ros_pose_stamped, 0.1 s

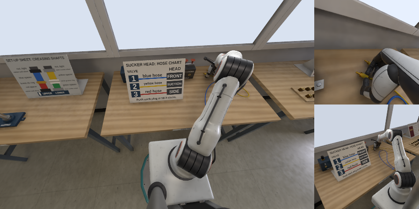R 756 -403 841, 12 13 -98, 74 -68 0, 0, tips 24 49 154, 26 80 156, 9 62 104, -14 57 93, -30 56 84. Base. Camera 13 148 1518, 56 -5 -83, -10 -100 0
pose: {position: {x: 0.7565, y: -0.4026, z: 0.8415}, orientation: {x: -0.912, y: -0.401, z: -0.080, w: 0.037}}
gripper: {position: 0.0002}
thumb: {thumb_x: 0.0243, thumb_y: 0.0494, thumb_z: 0.1540}
index: {index_x: 0.0259, index_y: 0.0797, index_z: 0.1564}
middle: {middle_x: 0.0093, middle_y: 0.0621, middle_z: 0.1039}
ring: {ring_x: -0.0139, ring_y: 0.0573, ring_z: 0.0928}
little: {little_x: -0.0303, little_y: 0.0559, little_z: 0.0836}
base: {forward: 0.0000, left: 0.0000, turn_left: 0.000}

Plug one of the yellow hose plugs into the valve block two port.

pose: {position: {x: 0.7573, y: -0.4033, z: 0.8552}, orientation: {x: -0.912, y: -0.401, z: -0.080, w: 0.036}}
gripper: {position: 0.0000}
thumb: {thumb_x: 0.0254, thumb_y: 0.0604, thumb_z: 0.1490}
index: {index_x: 0.0279, index_y: 0.0697, index_z: 0.1504}
middle: {middle_x: 0.0093, middle_y: 0.0621, middle_z: 0.0998}
ring: {ring_x: -0.0139, ring_y: 0.0570, ring_z: 0.0896}
little: {little_x: -0.0293, little_y: 0.0569, little_z: 0.0796}
base: {forward: -0.0001, left: 0.0000, turn_left: 0.000}
